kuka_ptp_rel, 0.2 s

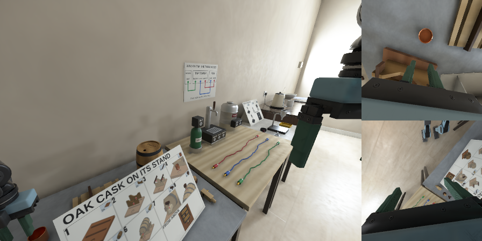R joints 6 137 50 107 -39 96 -132, 354 -247 438, 0 0 -100, 0 100 0, 110. L joints 101 80 -80 106 -90 92 58, 418 465 129, -4 -2 -100, 52 -85 -1, 32. Torso joints 449. Base. Camera 182 0 564, 94 0 -34, 0 -100 0

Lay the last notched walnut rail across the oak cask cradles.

R: PTP_REL {A1 0.06, A2 0.03, A3 0.04, A4 -0.01, A5 0.04, A6 0.03, A7 0.03}
L: PTP_REL {A1 -0.57, A2 -8.14, A3 1.30, A4 -8.49, A5 -2.03, A6 0.45, A7 1.11}
